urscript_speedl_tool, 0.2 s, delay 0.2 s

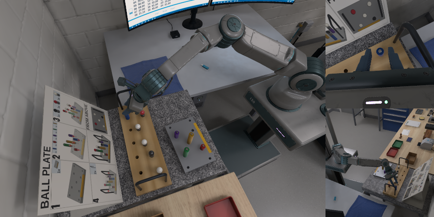R -166 629 396, -58 81 5, 8 0 100, 36. Camera 1643, -1 85 53, 100 2 0

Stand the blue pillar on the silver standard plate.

speedl(in_tool([-0.037, 0.002, 0.085, 0.00, 0.00, 0.00]), a=5)
rq_move(171)
